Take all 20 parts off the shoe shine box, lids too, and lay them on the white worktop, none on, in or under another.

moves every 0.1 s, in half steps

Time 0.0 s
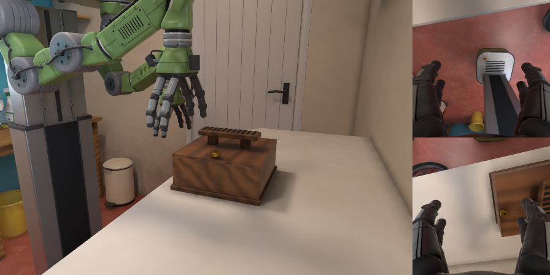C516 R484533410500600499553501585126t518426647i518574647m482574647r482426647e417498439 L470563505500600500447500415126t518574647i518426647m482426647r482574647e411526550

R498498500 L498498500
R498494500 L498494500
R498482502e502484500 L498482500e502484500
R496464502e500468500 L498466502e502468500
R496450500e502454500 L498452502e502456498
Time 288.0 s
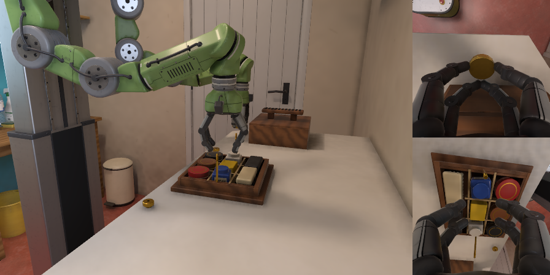C516 R510557432502599510402500517048t519468646i518531647m482532646r482469646e435512434 L537572560499600499538501593036t518527646i518475646m482495646r482505646e463516540

R497558497 L503548501
R494548496 L499534498
R495534498 L497516499
R494524500
R496512500
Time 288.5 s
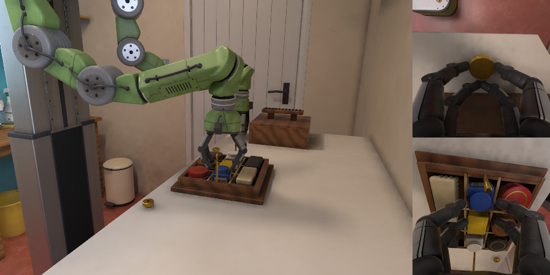C516 R510568431502599510402500517048t519468646i518531647m482532646r482469646e433517434 L537579560499600500538501593036t518527646i518475646m482495646r482505646e463518540

hold
hold
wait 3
R497498497 L497498497
hold
L497498497
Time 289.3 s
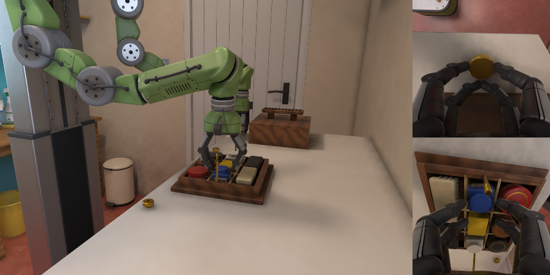C516 R510568431502599510402501518048t519468646i518531647m482532646r482469646e433518434 L537579560500600500538500593036t518527646i518475646m482495646r482505646e463518540

hold
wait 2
L497500499
L497502499
L497504499
L497504499
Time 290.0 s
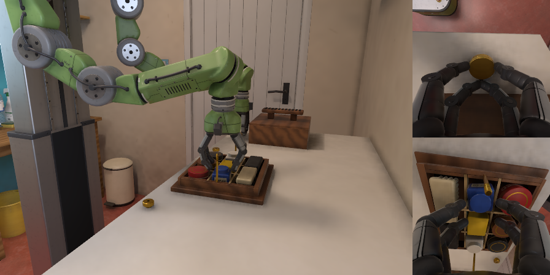C516 R510568431502599510402501518048t519468646i518531647m482532646r482469646e433518434 L537580560500600500538500593036t518527646i518475646m482495646r482505646e463519540

L497504499
L497504499
L497506499
L498506501
L498506501
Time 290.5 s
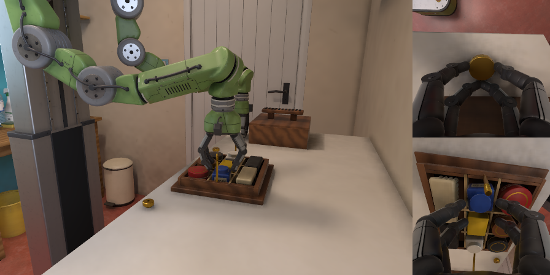C516 R510568431502599510402501518048t519468646i518531647m482532646r482469646e433518434 L537581560500600500538500593036t518527646i518475646m482495646r482505646e463519540

L498506501
L497498499
hold
hold
hold
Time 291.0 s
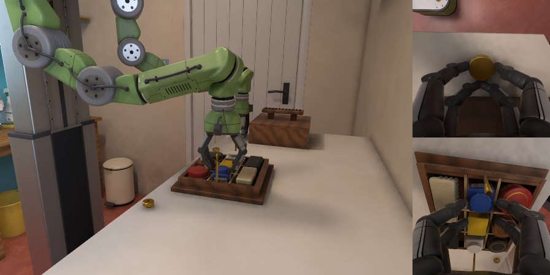C516 R510568431502599510402500518048t519468646i518531647m482532646r482469646e433518434 L537582560500600500538500593036t518526646i518475646m482495646r482505646e463519540

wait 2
Ri500499500 Lt500486496m500522488r500478488
R497500499t500505500i500495500m500495500r500505500 Lt500493498i500510497m500511495r500489495
R497502499 Lt500501500i500500501m500501500r500500501
Rt500504500i500495500r500505500 Li500499500m500499500r500501500
Rt500504500i500495500m500495500r500505500 L497496499t500501500i500499500m500499500r500502500
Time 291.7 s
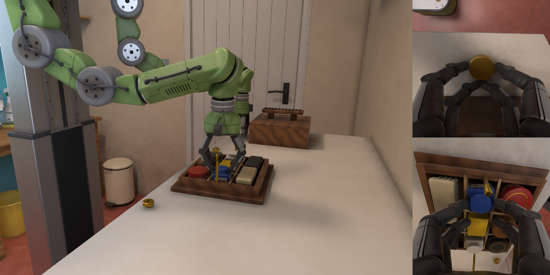C516 R510569431502599510402501518037t519473646i518526647m482527646r482474646e433518434 L537581560500600500538500593040t518529646i518473646m482493647r482506647e463519540

Rt500504500i500495500r500505500 L496478500t500501500i500498499m500498499r500502499
Rt500504500i500495500m500496500r500505500 L497454499t500503500i500497500m500497500r500503500
Rt500504500i500495500m500496500r500505500 L499428498t500509500i500491500m500487500r500513500
Rt500499500i500499500m500496500r500504500 L498414494t500514500i500486500m500476500r500524500
Rt500499500m500496500r500504500 L496418480500508500500i500488500m500474500r500527500
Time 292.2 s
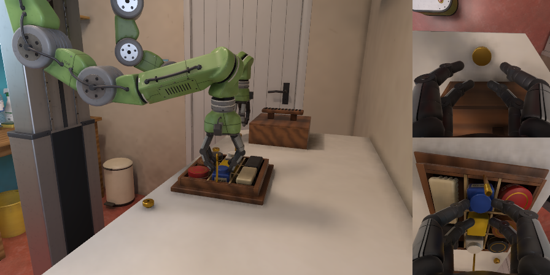C516 R510568431502599510402500518033t519475647i518523647m482521646r482481646e433518434 L537566560501600500538500592062t518540646i518462646m482476647r482524647e463515540

Rm500496500r500505500 L492432464501518502500t500505501i500494501
Rm500496500 L487450451501528502500t500500501i500500501
Rm500496500r500505500 L484466440499534503500t500497500i500503500
Rm500496500r500505500 L483474433499536503500t500496500i500504500
Rm500496500r500505500 L487474432500536500500t500496500
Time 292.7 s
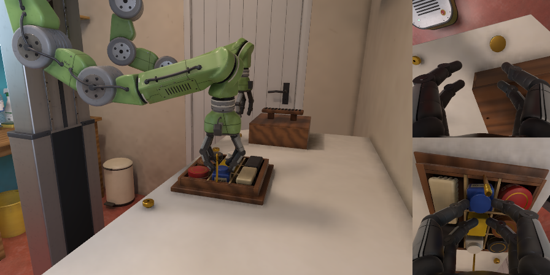C516 R510568431502599510402500518033t519474647i518523647m482515646r482488646e433518434 L535555545500600500562500578062t518540647i518461647m482462647r482538647e461511536

Rm500496500r500505500 L488476434500536500500
Rm500496500r500505500 L489476435498536501500
Rm500495500r500505500 L491478435498536501500
Rm500495500r500505500 L491478435500536500500
Rm500495500 L492482434500538500500
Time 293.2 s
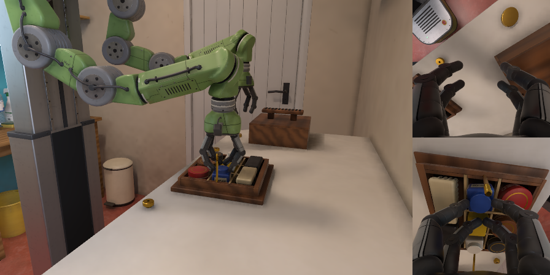C516 R510568431502599510402500518033t519474647i518524647m482509647r482494647e433518434 L533550530500600501583499556060t518538647i518462647m482462647r482538647e458507530

Rm500495500 L497484434498538501500
Rt500505499i500493498m500495497r500506497 L501488435498536501500
Rt500509497i500487496m500489494r500512494 L502490436500536500500
Rt500513496i500482494m500485491r500517491 L503492438500536500500
L504496440498536501500
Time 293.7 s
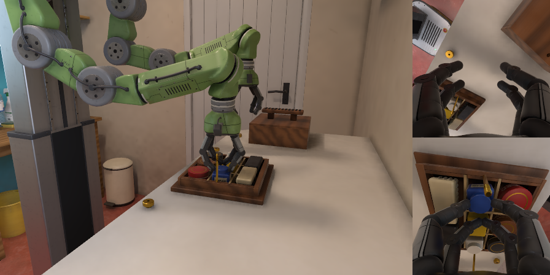C516 R510569431502599510402500518031t519476646i518523647m482507646r482496646e433518434 L534547513500600501597500524060t518538647i518462647m482462647r482538647e460504525

Ri500481494m500485493 L503496438498536501500
Rt500511497 L504494440500536500500
L503494445499532498500
L502496452499526498500
L499498461497520499500
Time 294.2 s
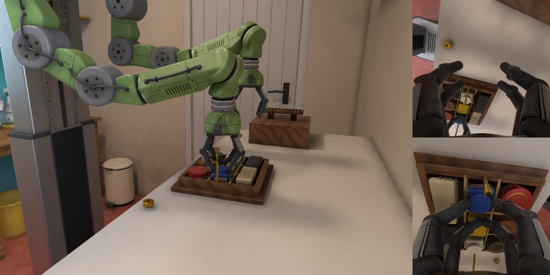C516 R510568431502599510402500518030t519476646i518523647m482507646r482496646e433518434 L536546496500600501600500492060t518538647i518462647m482462647r482538647e464502519

L499496472498514501500
L498498486500508500500
hold
L498498501
hold
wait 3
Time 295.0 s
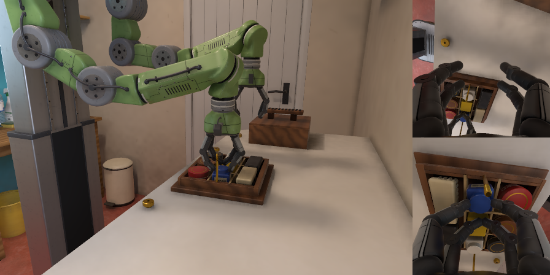C516 R510568431502599510402500518030t519476646i518523647m482507646r482496646e433518434 L536546494500600500599500487060t518538647i518462647m482462647r482538647e465501518

L498500501
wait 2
L498498501
hold
R497498499
R497494499
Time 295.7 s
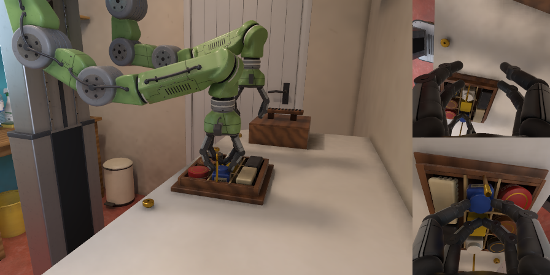C516 R509568431502599510402500518030t519476646i518523647m482507646r482496646e433518434 L536546494500600500599500487060t518538647i518462647m482462647r482538647e465501518

R498490501
R498484501
R496480502
R496478502
R497476503
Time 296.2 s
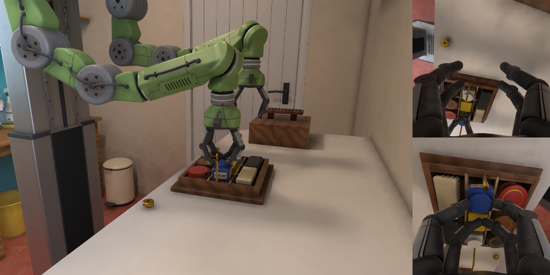C516 R509564431503599510402501518030t519476646i518523647m482507646r482496646e433517434 L536546494500600500599500487060t518538647i518462647m482462647r482538647e465501518

R497476503
R498478501
R498476501
R497480499
R497490499
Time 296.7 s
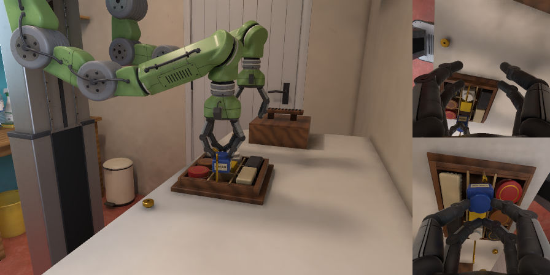C516 R509559431503599510402501518030t519476646i518523647m482507646r482496646e433515434 L536546494500600500599500487060t518538647i518462647m482462647r482538647e465501518

hold
hold
hold
R498478501 Lt500497500i500503500m500503500r500497500
R499456503 Lt500495500i500505500m500505500r500495500
R500434504 Lt500495500i500505500m500505500r500495500
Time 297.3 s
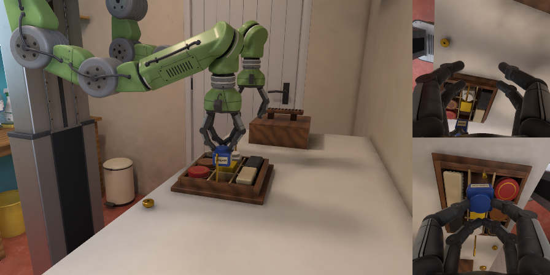C516 R510553432502599510402501518030t519476646i518523647m482507646r482496646e434512434 L536546494500600500599500487053t518534647i518465647m482466647r482535647e465501518

R497424503 Lt500497499i500504499m500504499r500496499
R494422490 Lt500493498i500510498m500510498r500490498
R487432473500502500500 Lt500499500i500501500m500501500r500499500
R477458449500506500500 Lm500498501
R469484430501508502500
